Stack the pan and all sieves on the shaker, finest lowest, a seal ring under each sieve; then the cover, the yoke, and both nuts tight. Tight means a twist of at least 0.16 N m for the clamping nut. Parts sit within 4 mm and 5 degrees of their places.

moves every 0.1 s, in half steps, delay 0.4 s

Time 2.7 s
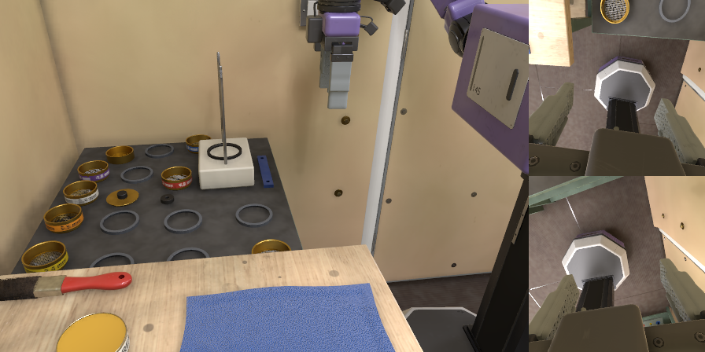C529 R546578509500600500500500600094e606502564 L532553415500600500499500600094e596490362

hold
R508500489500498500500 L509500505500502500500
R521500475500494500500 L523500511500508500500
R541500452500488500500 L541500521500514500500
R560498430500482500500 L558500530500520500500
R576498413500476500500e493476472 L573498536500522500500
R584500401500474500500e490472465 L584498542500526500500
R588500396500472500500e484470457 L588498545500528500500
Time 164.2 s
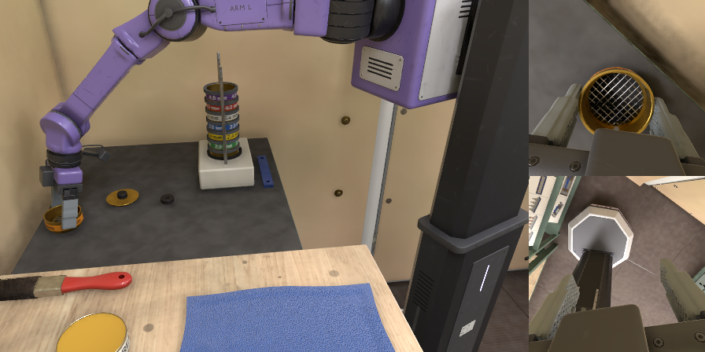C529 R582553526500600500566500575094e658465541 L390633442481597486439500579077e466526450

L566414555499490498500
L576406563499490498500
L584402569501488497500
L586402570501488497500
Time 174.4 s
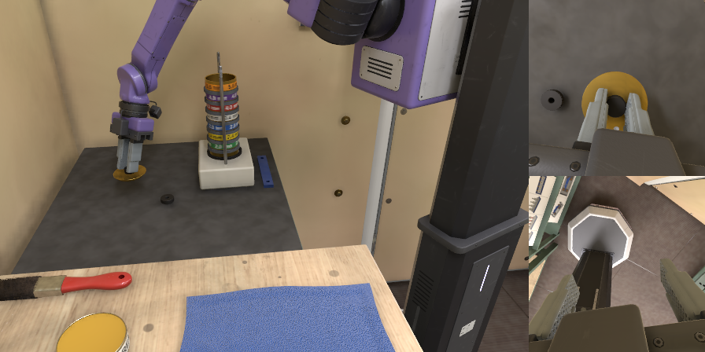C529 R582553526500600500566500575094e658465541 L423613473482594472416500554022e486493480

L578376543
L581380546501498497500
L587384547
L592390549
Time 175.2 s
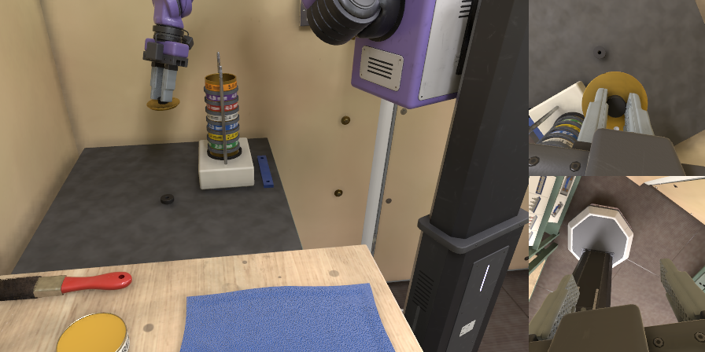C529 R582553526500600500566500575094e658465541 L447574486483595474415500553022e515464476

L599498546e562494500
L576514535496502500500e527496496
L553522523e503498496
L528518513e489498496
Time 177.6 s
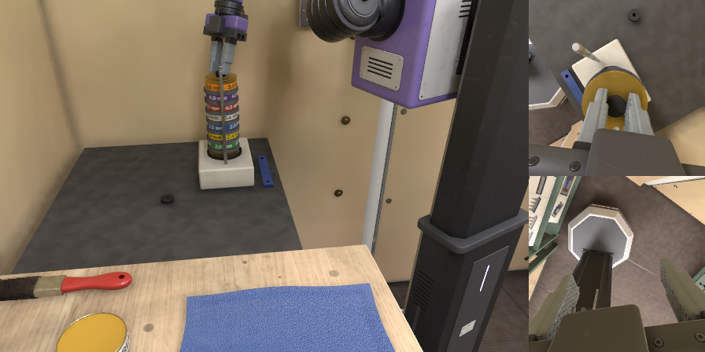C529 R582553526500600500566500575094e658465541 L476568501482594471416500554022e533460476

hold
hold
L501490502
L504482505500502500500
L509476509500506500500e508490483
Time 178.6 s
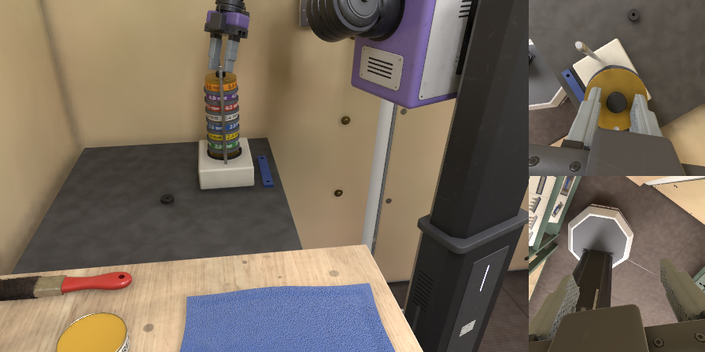C529 R582553526500600500566500575094e658465541 L478565502481594472417500556035e534459474

L571564557510580484500
L565578544511588481500
L558586528511590477500
L551588518510592475500
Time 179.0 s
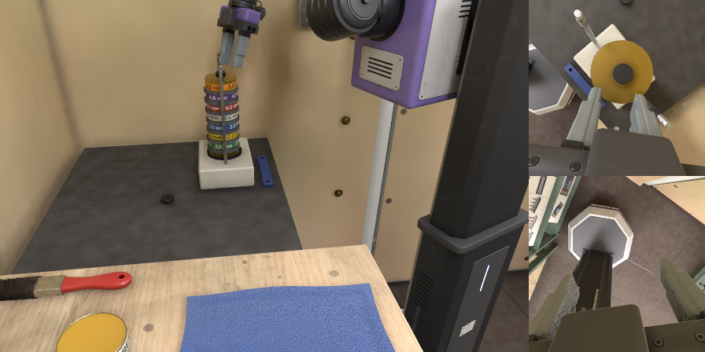C529 R582553526500600500566500575094e658465541 L486566510477595479433500574035e535457472

L546586509507592472500
L543586502502592472500e390536506
L540584496498592472500
L538584491495592471500
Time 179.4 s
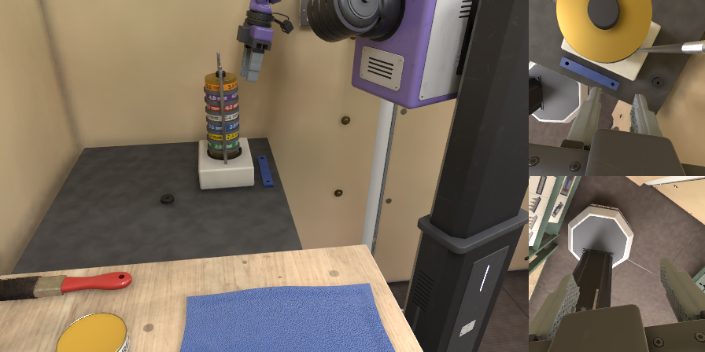C529 R582553526500600500566500575094e658465541 L496579516482598494475501597035e527459472

L533582486492590473500
L529582482489590472500
L523582478486590476500
L518582474483590477500
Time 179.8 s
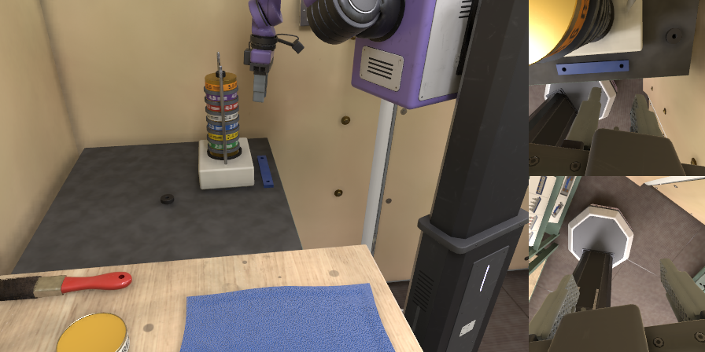C529 R582553526500600500566500575094e658465541 L502592516496600500526501597035e509465474

L513582472479590479500e434594529
L505580469476588483500e449596533
L495578467475584485500e463592535
L484572466475578490500e480582536
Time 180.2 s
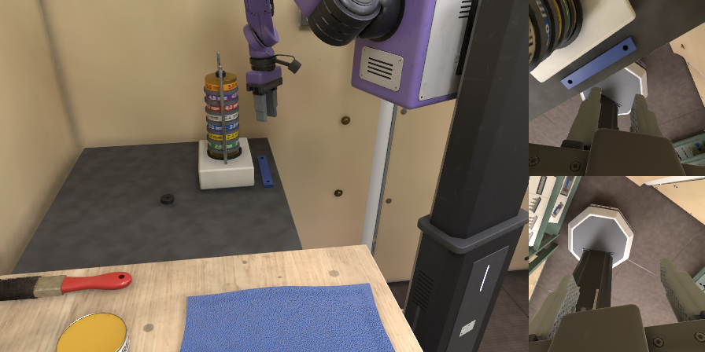C529 R582553526500600500566500575094e658465541 L506605513508599491569501572035e495478477

L479560470480564494500e491566533
L478546477485548496500
L486530484
L492514493496514500500
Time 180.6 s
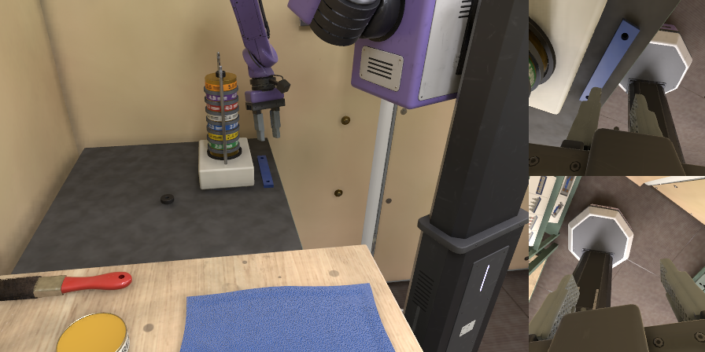C529 R582553526500600500566500575094e658465541 L506618508509596474594500533035e488493482

hold
hold
L500500500
hold
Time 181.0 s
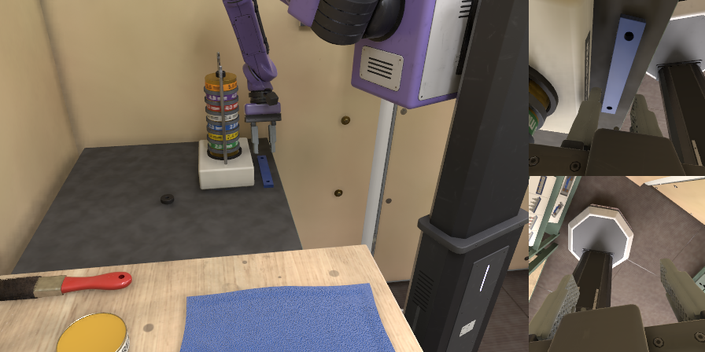C529 R582553526500600500566500575094e658465541 L504624505504594466599500512035e487499486

L500508500502498499500
L501524502
L503538501
L503548501
L503550501
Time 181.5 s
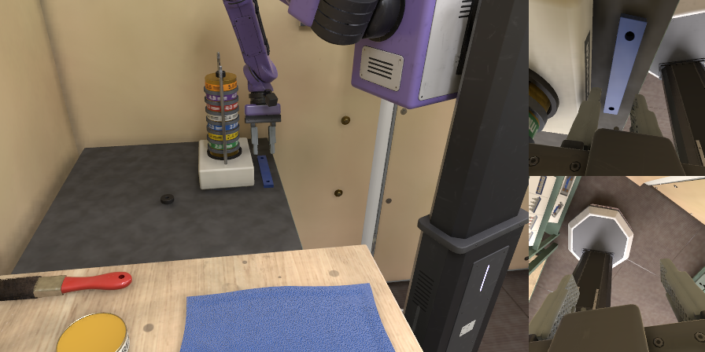C529 R582553526500600500566500575094e658465541 L503624505504594466599500511035e487499486

L501548502
L501536502
hold
hold
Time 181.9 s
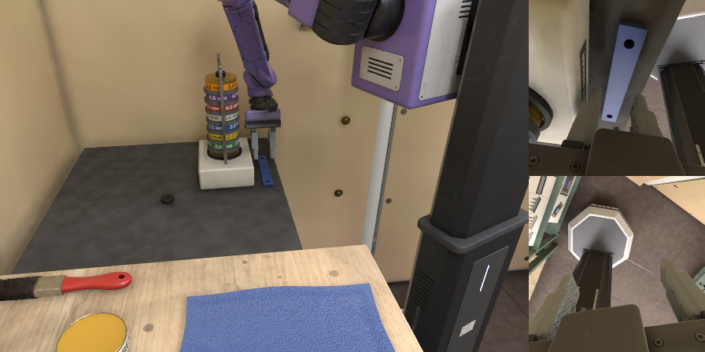C529 R582553526500600500566500575094e658465541 L504630505504594466599500512035e488504488

L500502500
hold
L500500500500500500478
L500500500
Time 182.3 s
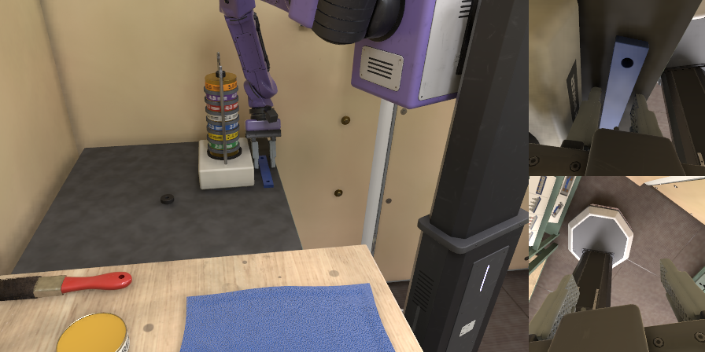C529 R582553526500600500566500575094e658465541 L504635506504594466599500512035e488508490

hold
hold
hold
hold
L503484501
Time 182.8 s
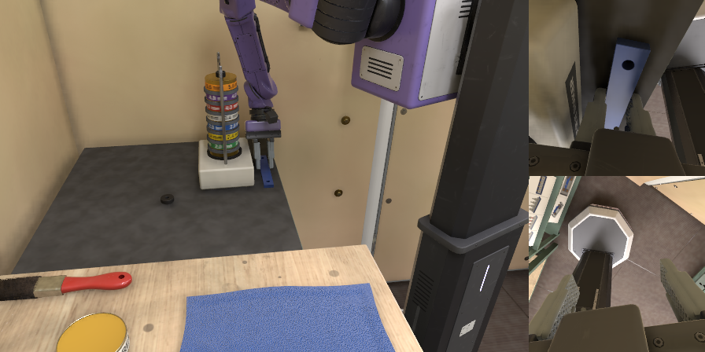C529 R582553526500600500566500575094e658465541 L504636506504594466599500512025e488508490

L506466504e498474490
L512440507e499456485
L515418508497500499500e500442478
L511398510e501428469
L505382511496498500500e501420460
L498372510e500414449
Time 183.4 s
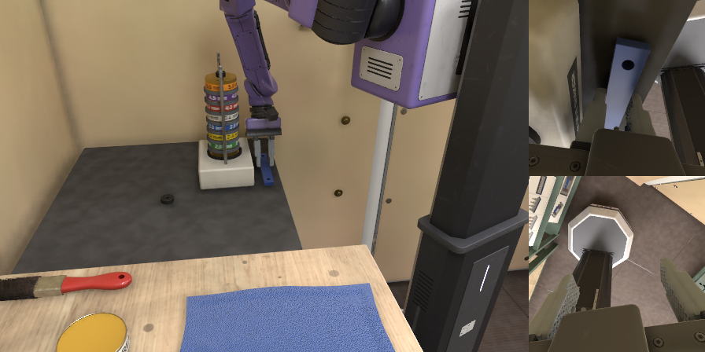C529 R582553526500600500566500575094e658465541 L505632506504594466599500512025e488505489

L494366510e500416440
L487362506
L483362506497498499500
L476362505
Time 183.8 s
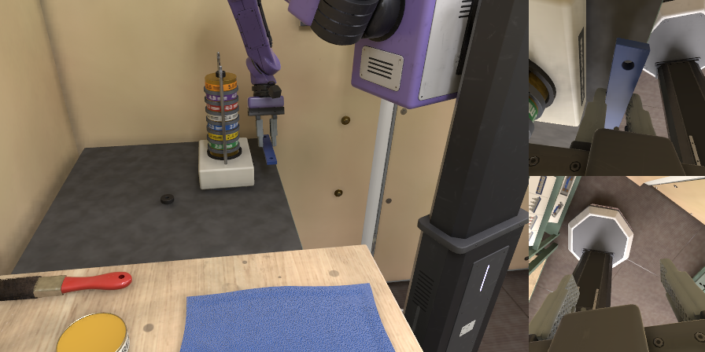C529 R582553526500600500566500575094e658465541 L506614508504594465599500513025e488493483

L470364503e507438426
L463366502e506446424
L457368498e507452426
L446372494e508458428
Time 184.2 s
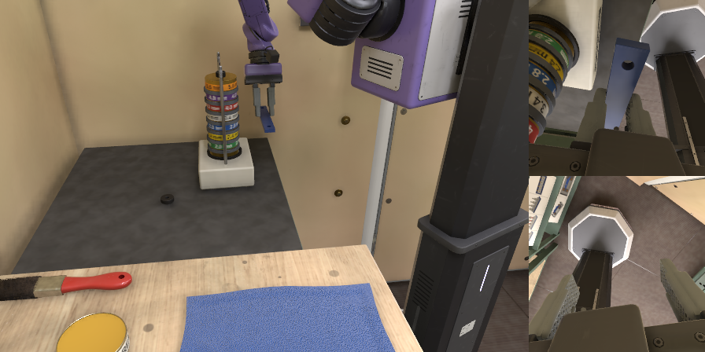C529 R582553526500600500566500575094e658465541 L503593509505594465599500514025e489480472

L437378492500498500500e508464432
L429390490e504474438
L421406487500500500500e501484446
L420430485e496494458
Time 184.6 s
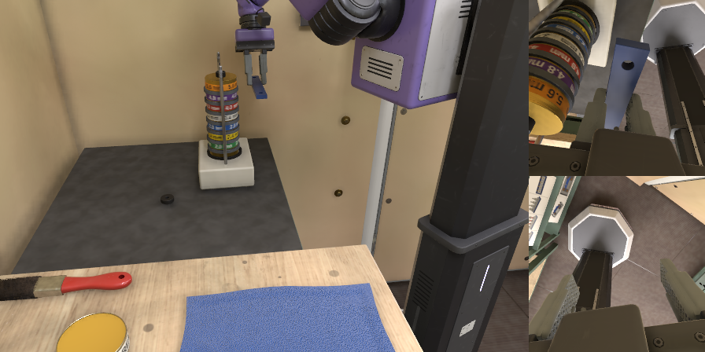C529 R582553526500600500566500575094e658465541 L497572509505594465599500514025e490471460

L422456486501502502500
L437480488
L454498491
L473506495
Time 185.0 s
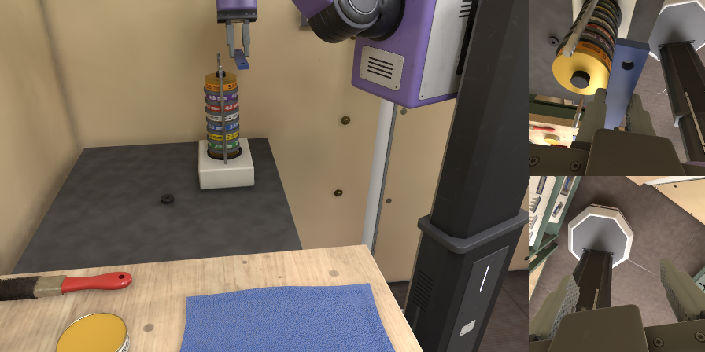C529 R582553526500600500566500575094e658465541 L486556507506594466599499514025e490468451

L488504497500500500500
hold
hold
hold
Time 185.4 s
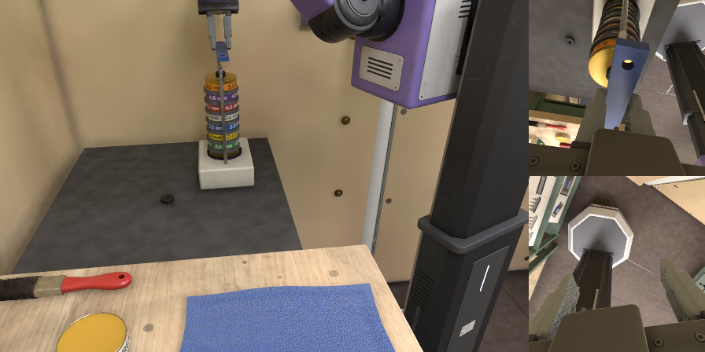C529 R582553526500600500566500575094e658465541 L477554506505594466599500514025e488469448

L500500500
L500504500
L502510499
L502512499
L502514499
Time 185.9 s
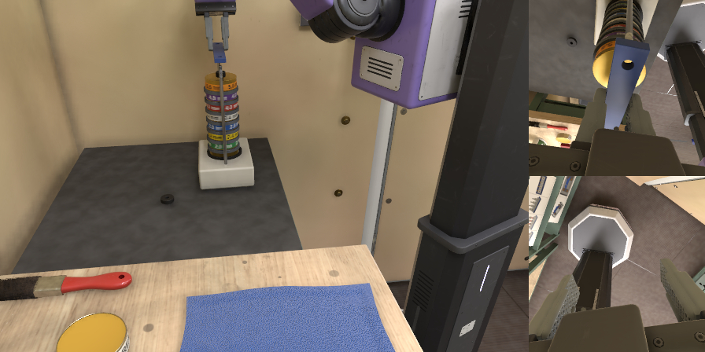C529 R582553526500600500566500575094e658465541 L476554505505594466599500514025e488469448

L500514500
L500514500
L500514500
L500514500
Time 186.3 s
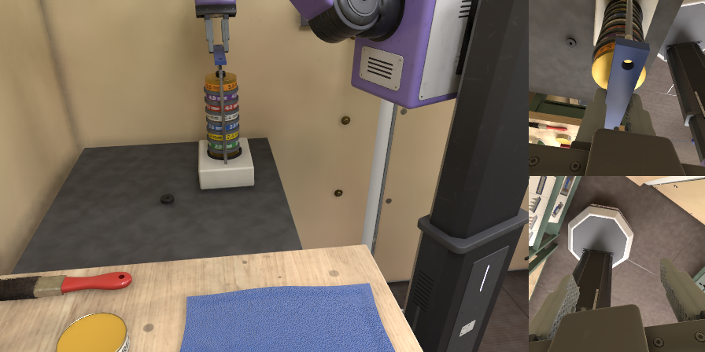C529 R582553526500600500566500575094e658465541 L477556505505594466599500514025e488470449

L502514499
L502516499
L500516500
L500516500
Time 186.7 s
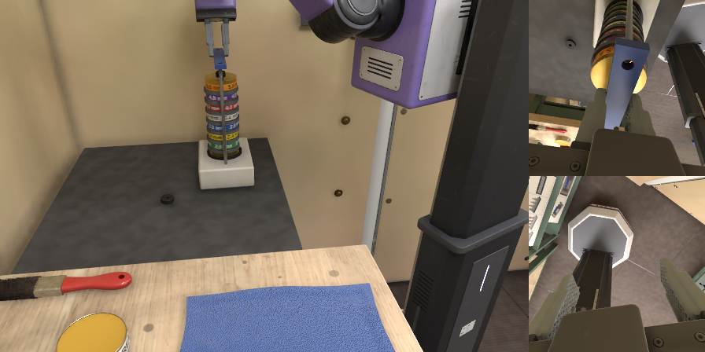C529 R582553526500600500566500575094e658465541 L477559505505594466599500514025e487471449

L500514500
L500514500
L502514499
L502514499e491510500
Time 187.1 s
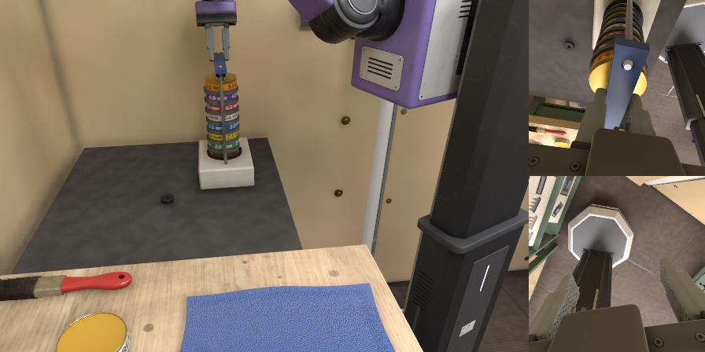C529 R582553526500600500566500575094e658465541 L477561505505594466599500514025e487471450

L500512500
L500510500
hold
L500504500500500500511
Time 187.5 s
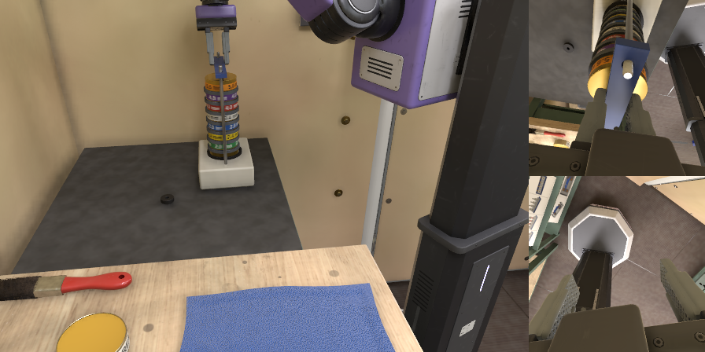C529 R582553526500600500566500575094e658465541 L477564505505594466599500514025e486472451

hold
hold
hold
hold
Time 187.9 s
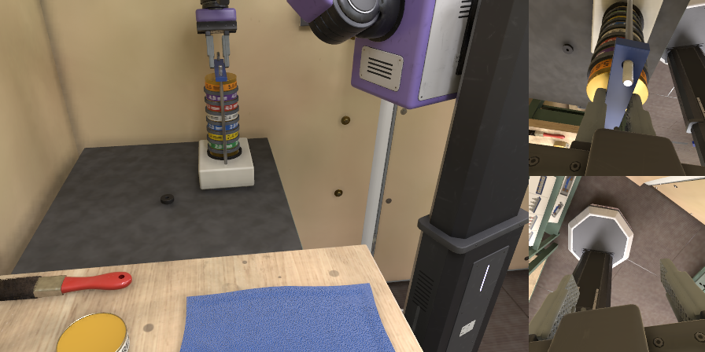C529 R582553526500600500566500575094e658465541 L477565505505594466599500514025e485473451

hold
hold
hold
L503486501
L506474504501498502500
